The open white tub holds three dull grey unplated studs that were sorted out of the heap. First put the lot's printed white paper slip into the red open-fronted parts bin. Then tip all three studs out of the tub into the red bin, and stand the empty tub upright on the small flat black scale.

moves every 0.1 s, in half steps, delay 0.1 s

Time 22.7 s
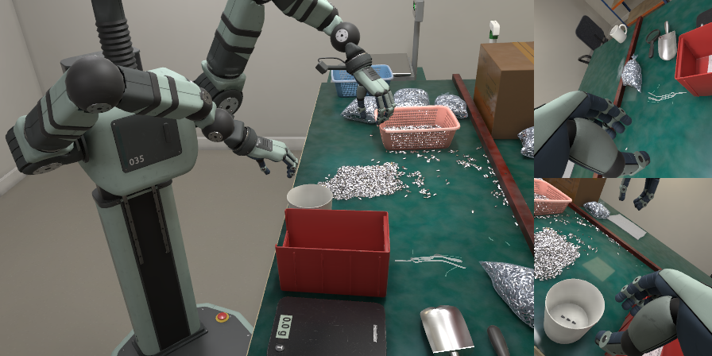C530 R493640500513593535599488495039t513513604i518566605m503566605r490566602e424562439 L552617518500600500437500578036t513485604i518436606m504437605r490436602e489534517

R509570534503492496500e541562508
R508570529502496498500e538576501
R506570527e535592495
R505568525500500498500e527592494
R503564525e522592499
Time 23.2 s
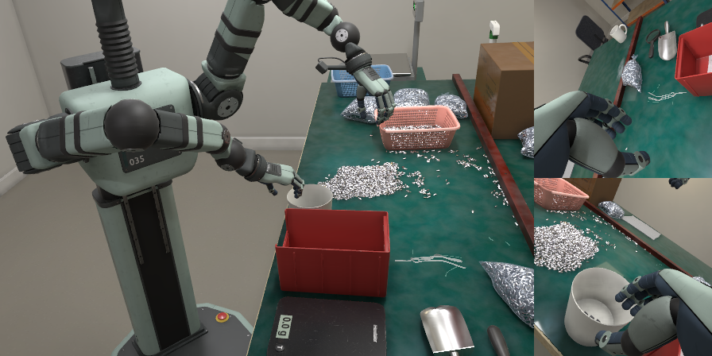C530 R496660508513592538599487499039t513513604i518566605m503566605r490566602e433583439 L552617518500600500437500578036t513485604i518436606m504437605r490436602e489534517

R501554522e516580502
R501544518500500500500e513558508
R502530512e509540507
R501518508e504530503
Re502518498
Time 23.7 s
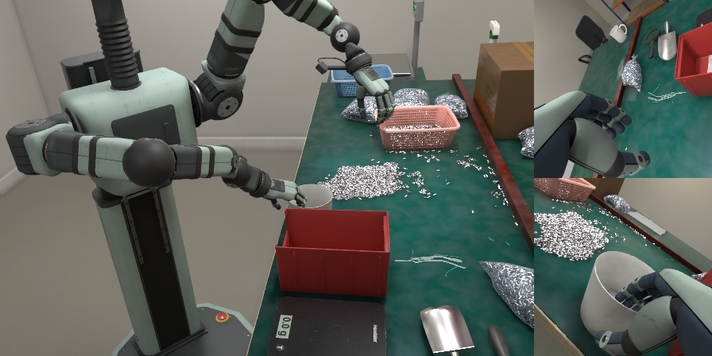C530 R497671513513592537599487499039t513513604i518566605m503566605r490566602e436599440 L552617518500600500437500578036t513485604i518436606m504437605r490436602e489535517

R498500502
hold
hold
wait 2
R496496499
hold
